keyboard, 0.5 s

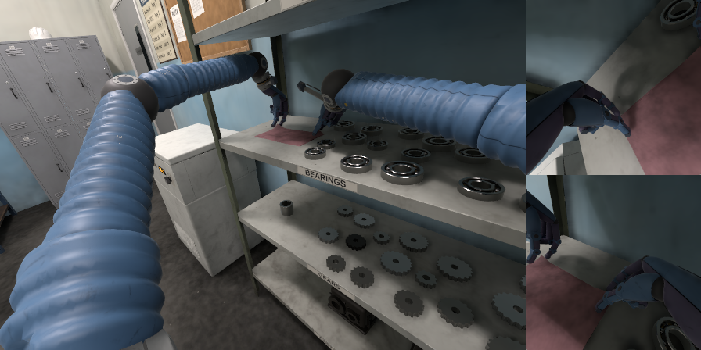R 157 249 790, -35 82 45, 66 -12 74, 12, tips 16 21 145, 15 63 142, 6 32 76, -9 31 70. L 20 246 953, -16 98 -14, -74 -21 -63, 11, tips 16 -21 145, 15 -62 142, 6 -33 77, -9 -31 70. Camera 1253, -7 45 89, 99 16 0

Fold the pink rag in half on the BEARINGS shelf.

R> d6 r3 s5 k1 l1 z12 thumb 0 -5 -1 index 0 6 0 L> a2 r8 s1
